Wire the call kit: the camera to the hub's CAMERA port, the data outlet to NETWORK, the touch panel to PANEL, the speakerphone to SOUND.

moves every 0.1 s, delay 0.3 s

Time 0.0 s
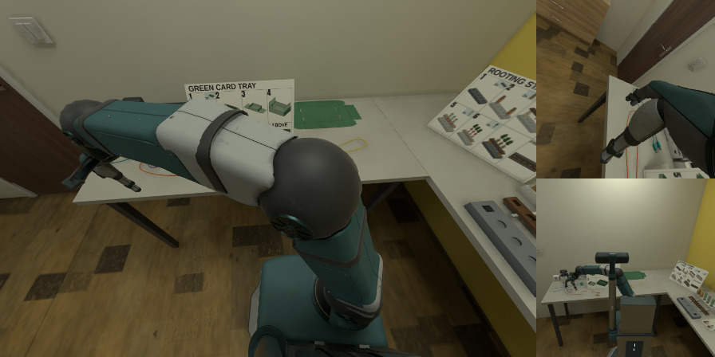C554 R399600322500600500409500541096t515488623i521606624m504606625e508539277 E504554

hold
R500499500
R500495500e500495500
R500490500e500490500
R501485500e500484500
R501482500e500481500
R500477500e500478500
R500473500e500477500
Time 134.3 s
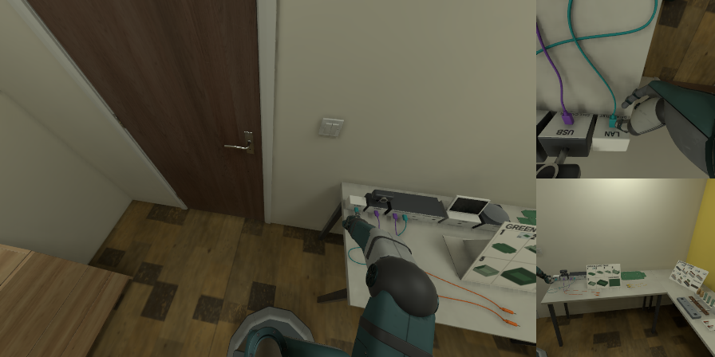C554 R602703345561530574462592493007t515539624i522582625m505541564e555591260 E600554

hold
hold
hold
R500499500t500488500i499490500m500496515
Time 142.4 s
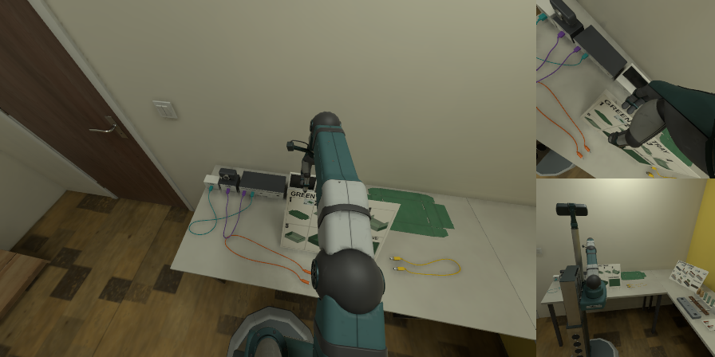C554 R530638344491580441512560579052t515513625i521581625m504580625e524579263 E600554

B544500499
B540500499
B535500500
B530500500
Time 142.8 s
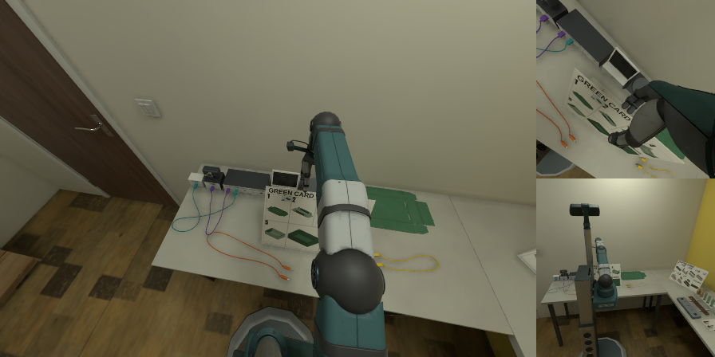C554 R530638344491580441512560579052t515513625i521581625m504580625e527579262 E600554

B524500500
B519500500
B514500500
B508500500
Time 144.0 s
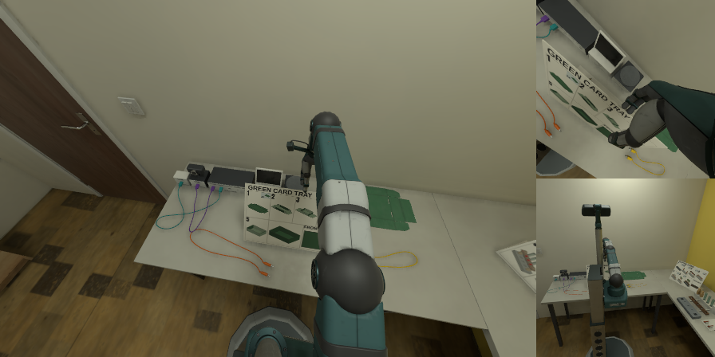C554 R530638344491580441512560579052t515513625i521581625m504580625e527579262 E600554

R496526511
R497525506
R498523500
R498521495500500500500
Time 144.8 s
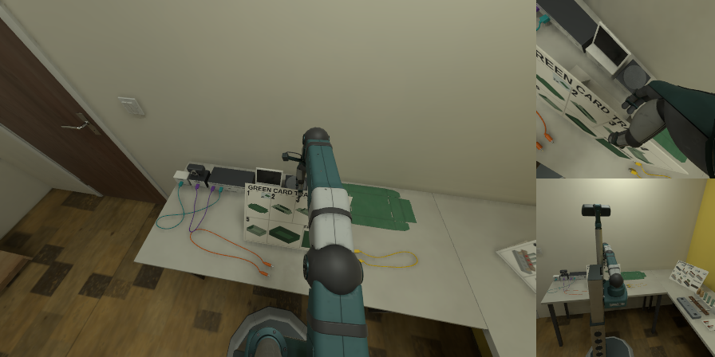C554 R528655348491580440512561579052t515513625i521581625m504580625e526592267 E600554

hold
hold
hold
hold
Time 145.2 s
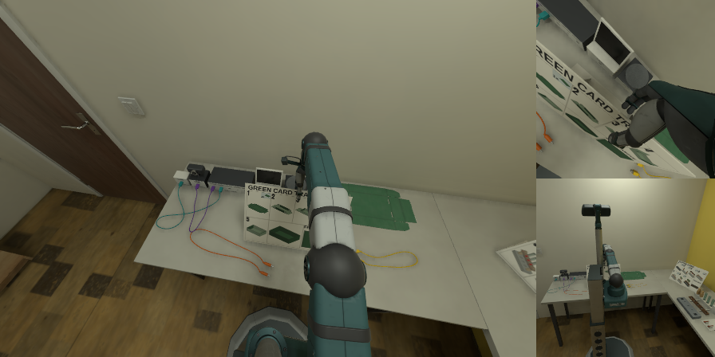C554 R528657347491580440512560579052t515513625i521581625m504580625e526589266 E600554

R501500500
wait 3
Rt500506500i500495501m500496501
hold
Rt500506500i500495500m500495500
Rt500505500i500494500m500494500
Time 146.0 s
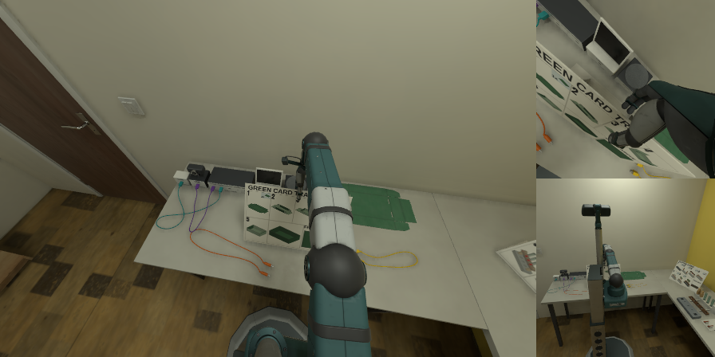C554 R528657347491580440512560579052t515513625i521580625m504580625e526589266 E600554

Rt500504500i500494500m500494500
Rt500504500i500495500m500495500
Rt500505500i500494500m500494500
Rt500505500i500494500m500494500
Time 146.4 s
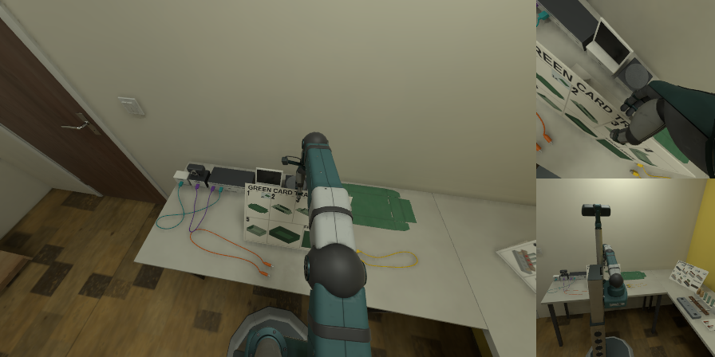C554 R528657347491580440512560579037t515520625i521573626m504573626e526589266 E600554

Rt500505500i500494500m500494500
Rt500506500i500494500m500494500
Rt500506500i500494500m500494500
Rt500505500i500494500m500494500
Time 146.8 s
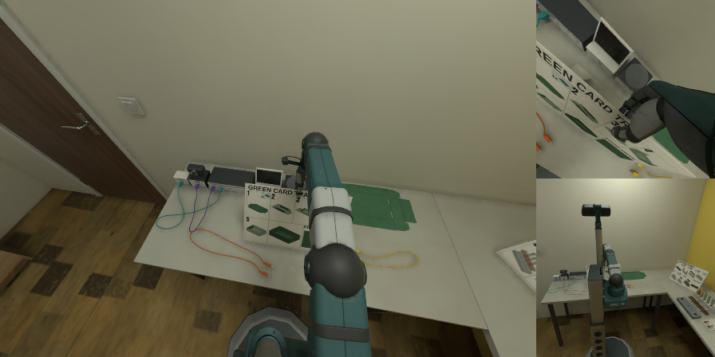C554 R528657347491580440512560579025t515526625i521566626m504566626e526589266 E600554

Rt500506500i500494500m500494500
Rt500506500i500494500m500494500
Rt500506499i500493499m500494499
Rt500506499m500495499
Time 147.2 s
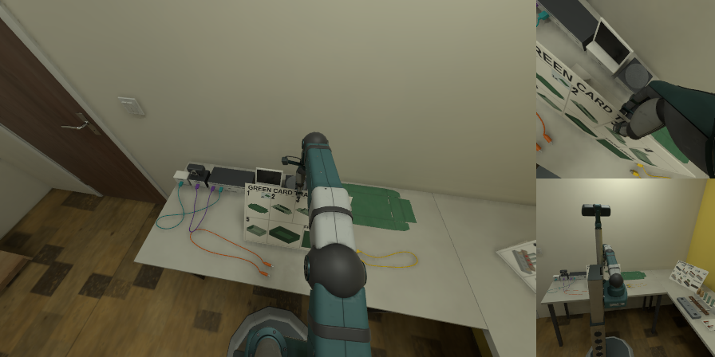C554 R528657347491580440512560579009t515533625i521558626m504557626e526589266 E600554

Rt500505500i500497500m500499500
Rt501511496i499493497m500496498
Rt502522490i499485492m500492495
Rt504531484i498479488m501488493
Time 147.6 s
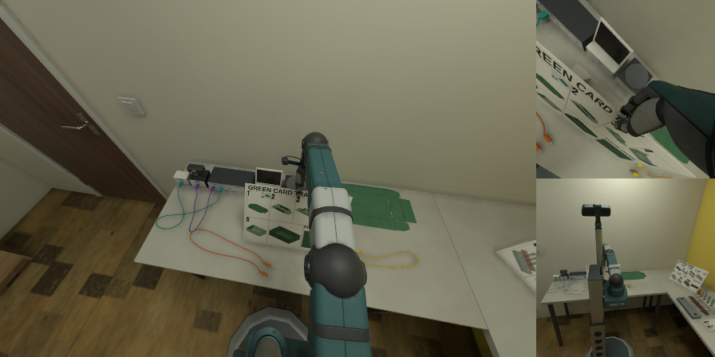C554 R528657347491580440512560579001t515537625i521553626m504553626e526589266 E600554

Rt504530485i497480490m501489494
hold
hold
R500498499i497480490
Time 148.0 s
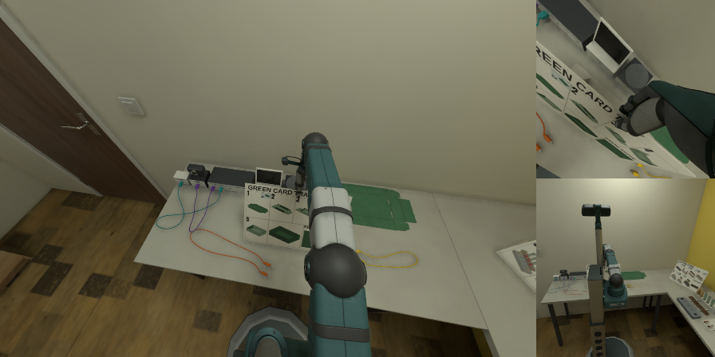C554 R528657347491580440512560579000t516540624i522551625m505552625e526589266 E600554

hold
hold
hold
R499497496
R498495491
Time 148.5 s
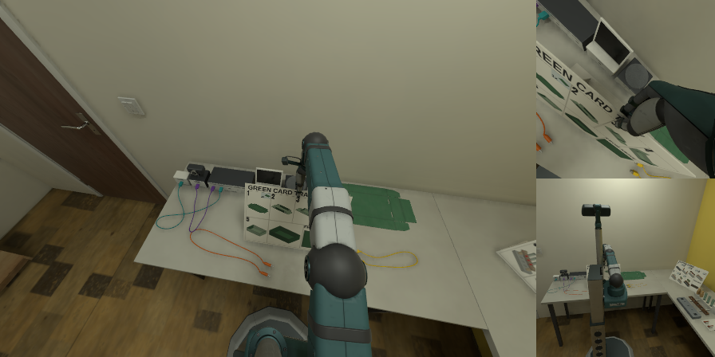C554 R528657347491580440512560579000t515540624i521552625m505552625e526588266 E600554

R497492485
R497489481
R497486480
R497484481
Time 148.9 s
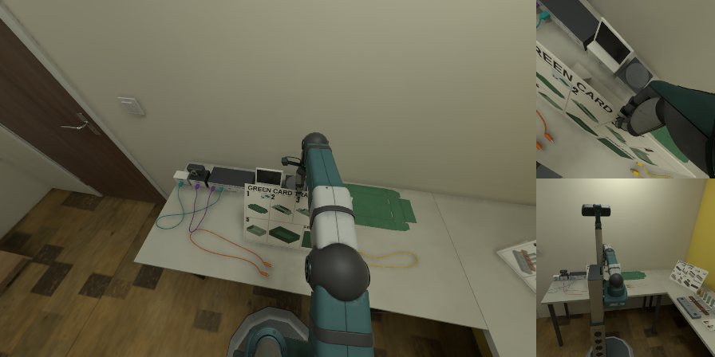C554 R528656345491580440512560579000t515540624i521552625m505552625e526582264 E600554

R497480484
R498477487
R499479491
R499485493
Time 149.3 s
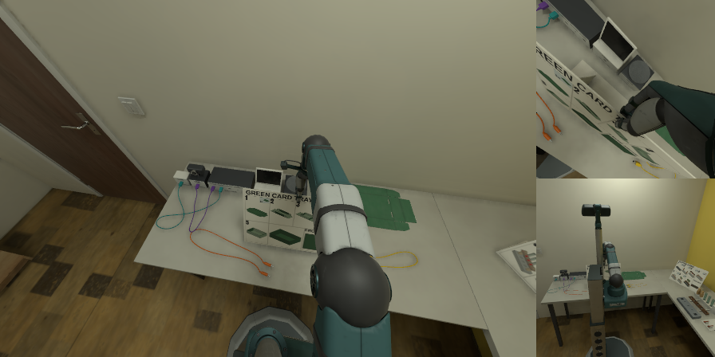C554 R527652338491580441512560579000t515539624i521552625m505552625e525572259 E600554

R500492497
R500497499
hold
R500499499499499500500
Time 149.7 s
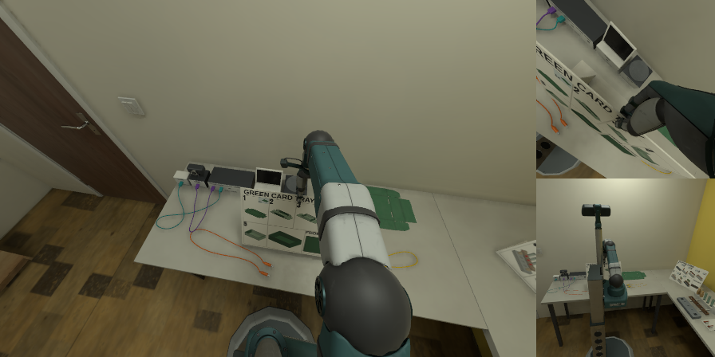C554 R526644334491580441512560579000t515539624i521552625m505552625e525565254 E600554

R500499499
hold
hold
hold
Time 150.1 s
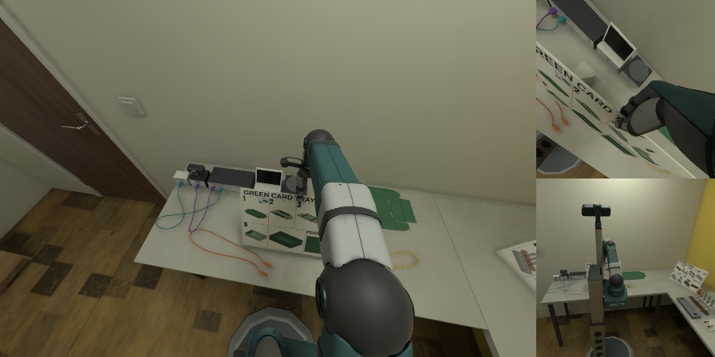C554 R526643333491580440512560579000t515539624i521552625m505552625e525565254 E600554

B502500500
B509500500
B519500500
B530500500
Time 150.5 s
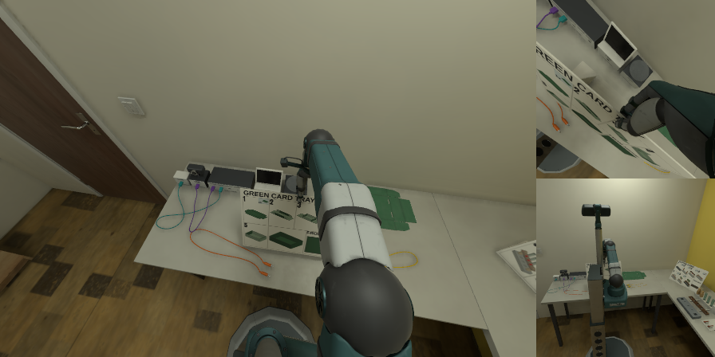C554 R526643333491580440511561579000t515539624i521552625m505552625e525565254 E600554

B540500499
B549500499
B557500500
B563500500
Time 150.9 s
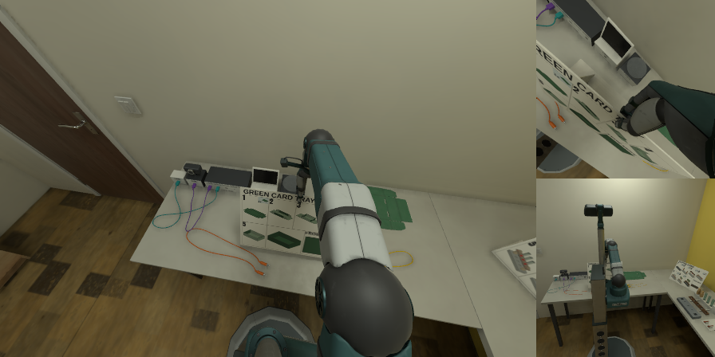C554 R526643333492580440511561579000t515539624i521552625m505552625e525565254 E600554

B567500500
B570500500
B572500500
B572500500
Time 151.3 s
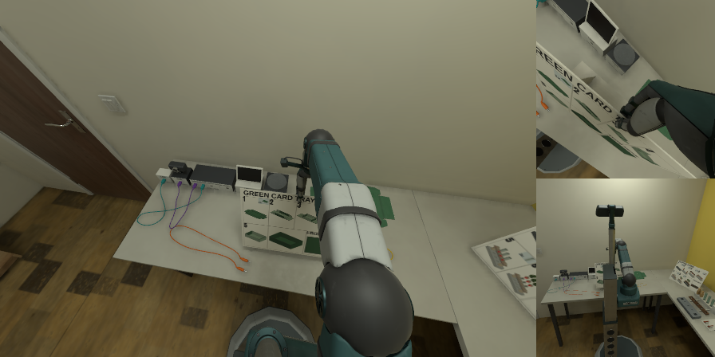C554 R526643333491580440511561579000t515539624i521552625m505552625e525565254 E600554

B571500500
B568500500
B562500499
B555500499
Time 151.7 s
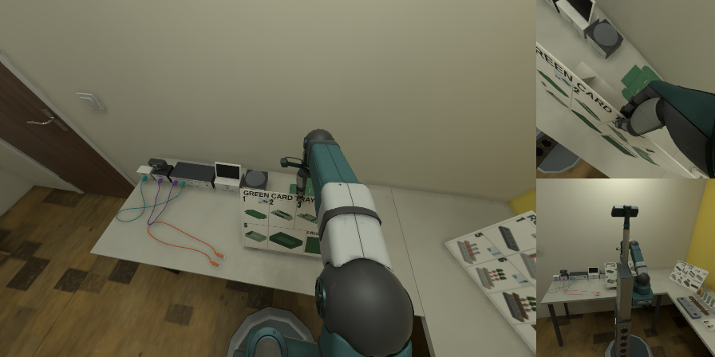C554 R526643333491580440511561579000t515539624i521552625m505552625e525565254 E600554

B548500500
Rm500491496 B540500500
B530500500
B520500500
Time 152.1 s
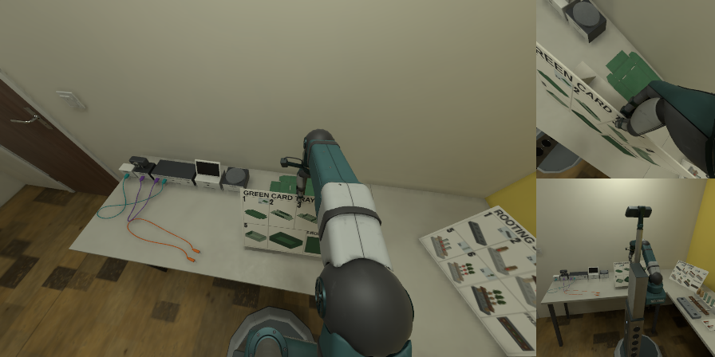C554 R526643333491580440511561579000t515539624i521552625m505552625e525565254 E600554

hold
hold
hold
hold
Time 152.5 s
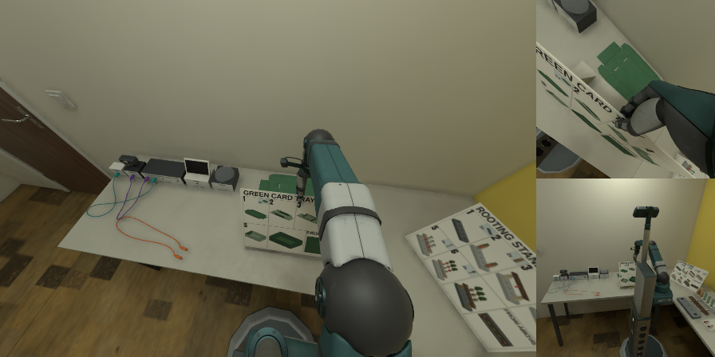C554 R526643334491580440511561579000t515539624i521552625m505552625e524565255 E600554

hold
hold
hold
R508499496500503500500
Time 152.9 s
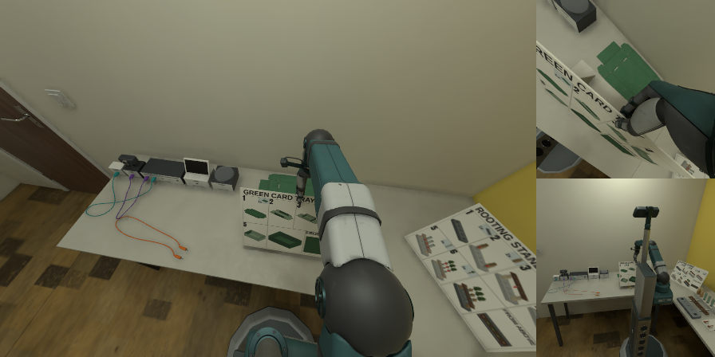C554 R526643333491580440511561579000t515539624i521552625m505552625e525565254 E600554

R517500491500506500500
R527500486500510500500
R533500484499513500500
R538500482499515500500
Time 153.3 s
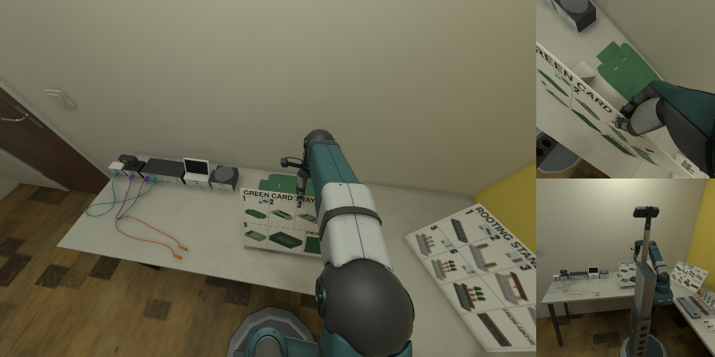C554 R527644333491580440512560579000t515539624i521552625m505552625e526565254 E600554

R540500481500516500500m499490495
R540500480500516500500
R539500480500515500500
R539500481499515500500
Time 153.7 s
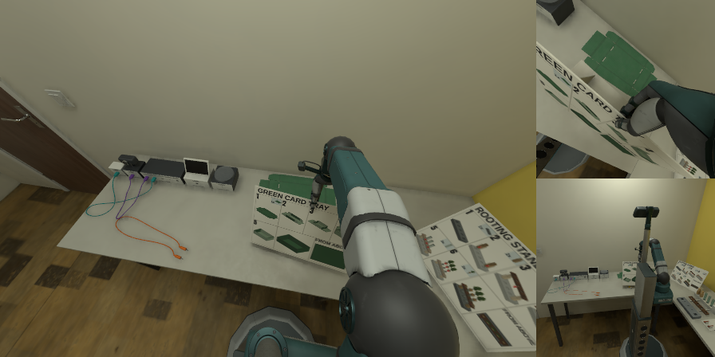C554 R539644327480579443526561575000t515539624i521552625m505552625e531560250 E600554

R539500482499516500500m501492496
R539498481500516500500
R539497481500516500500
R539498480500516500500
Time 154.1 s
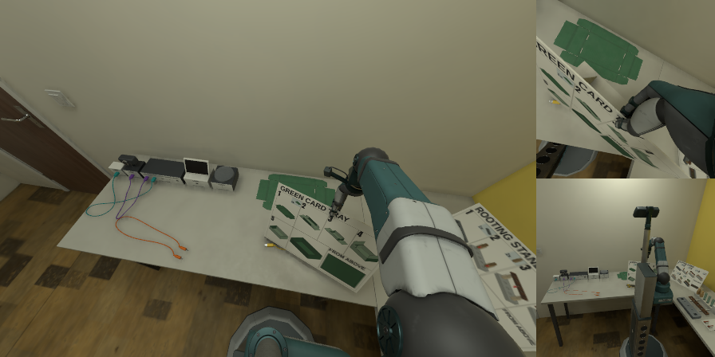C554 R555645319468580449542560568000t515539624i520552625m503551625e538556244 E600554

R539499480499516500500
R539500480499516500500
R538500480500515500500
R538500481500515500500
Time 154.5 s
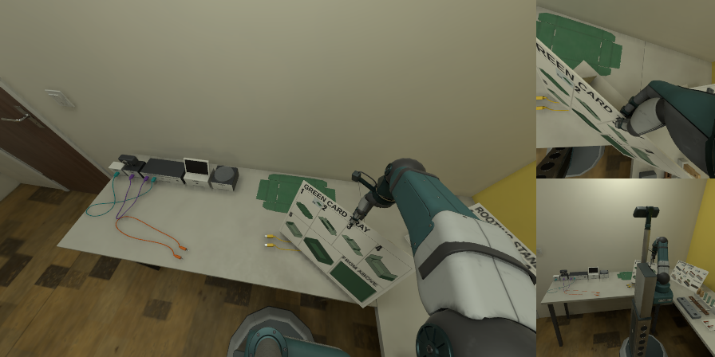C554 R571644312457580457556560556000t515539624i520552625m503552625e545554240 E600554

R537500481500516500500
R538501481500516500500
R538501481500515500500
R538501480499515500500
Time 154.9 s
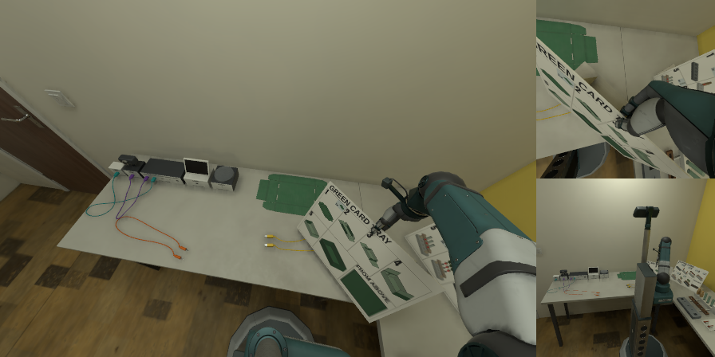C554 R588645304448580469569560540000t515539624i520552625m503552625e553554235 E600554

R537501480499516500500
R537500480500516500500
R536500480500514500500
R530503484500511500500
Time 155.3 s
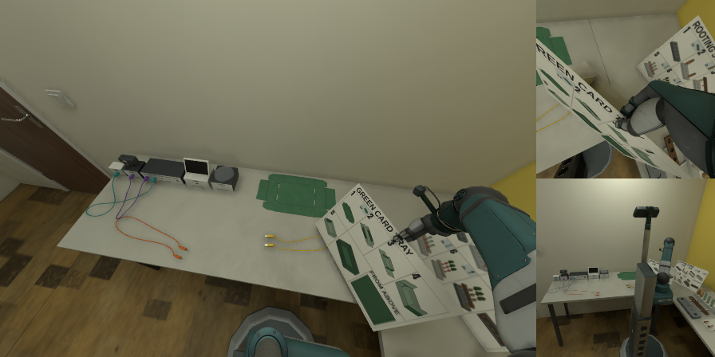C554 R602645297443580480575561526000t515539624i520552625m503552625e558555232 E600554

R521507489500507500500
R512511495500504500500
R507512499
R506513500
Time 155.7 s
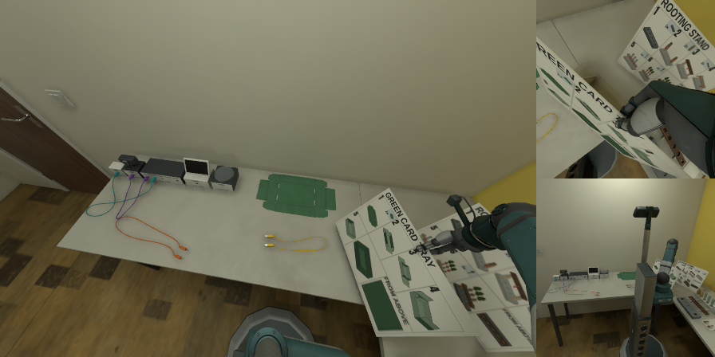C554 R616646290440580492579561510000t515539624i520552625m503552625e565557229 E600554

R508511500
R512509500t503530485
R514507501
R513506501
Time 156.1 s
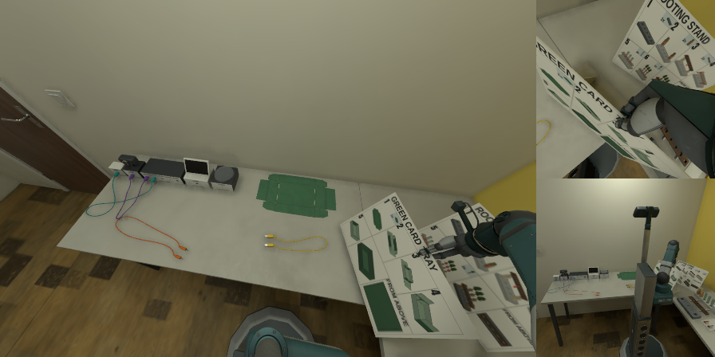C554 R620652289440580494579561507000t515539624i520552625m503552625e569561230 E600554

R512505502
R511504501
R511504501
R509503500
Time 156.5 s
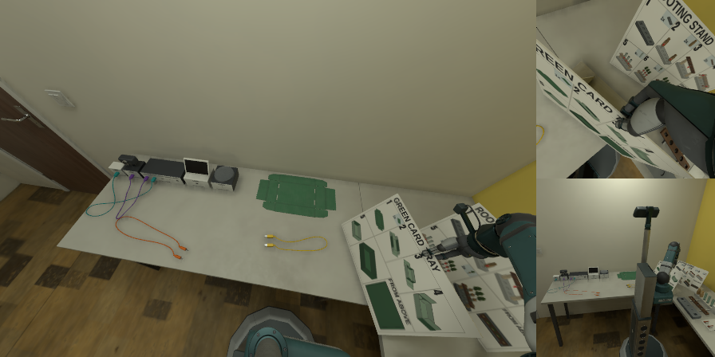C554 R625655289440579494579561507000t515539624i520552625m503552625e571565231 E600554

R507502500
hold
hold
hold
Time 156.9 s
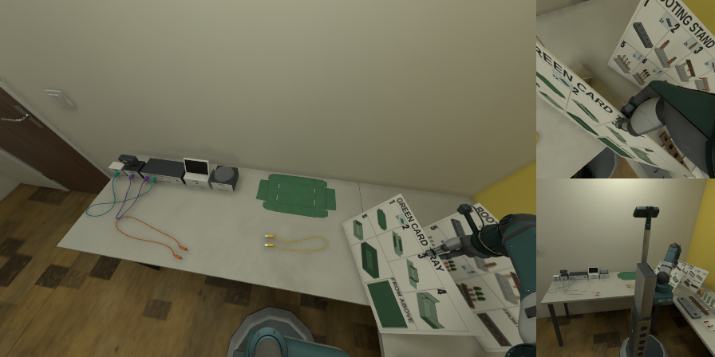C554 R630657290440579494579561508000t514540624i520551625m503552625e574569232 E600554

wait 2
R499500500
Rm502491495
hold
R500500500
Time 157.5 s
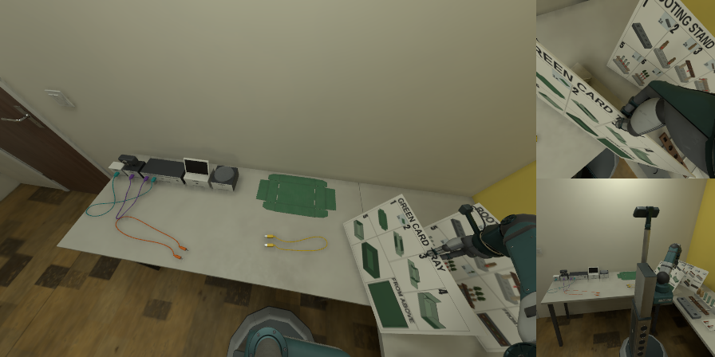C554 R630657290440580494579561508000t514540624i520551625m503552625e575570232 E600554

hold
Rt502523490i499485493m500493496
Rt500508497i500495498m500497499
Rt500499500i500501500m500501500
Rt500497500i501503500m500503500
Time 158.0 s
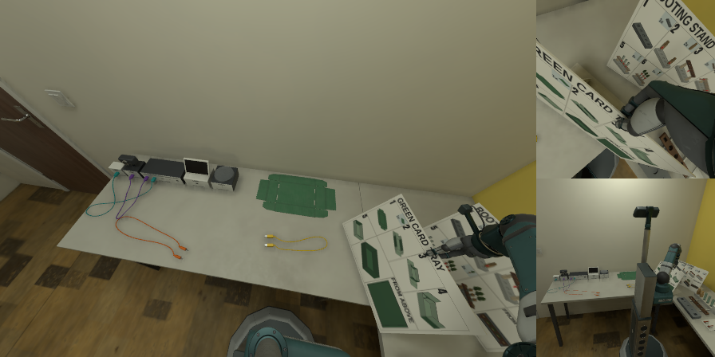C554 R630657290440580494579561508000t514539624i519552625m504552625e575570233 E600554

Rt500496500i500505500m500505500
Rt500483499i500517499m500518499
Rt501476500i500527498m501526499
Rt501481500i501524499m500519499
Ri501512500m500511500
